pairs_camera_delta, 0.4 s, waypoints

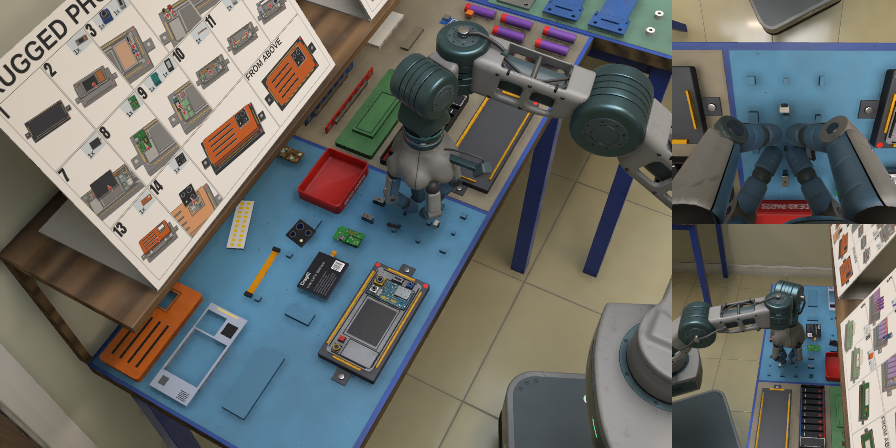R 141 -35 1262, 8 58 81, -96 25 -8, 14, tips 0 -16 157, 16 0 157, 0 16 157, -16 0 157. Base. Camera 1061, -8 -58 -81

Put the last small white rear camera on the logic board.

position x=+35 y=+25 z=+2 rotation rx=+0.2 ry=-0.1 rz=+0.7 thumb thumb_x=+0 thumb_y=+0 thumb_z=+0 index index_x=-1 index_y=+0 index_z=-1 middle middle_x=+0 middle_y=+0 middle_z=+0 ring ring_x=+0 ring_y=+0 ring_z=+0 | base forward=+0 left=+0 turn_left=+0.0
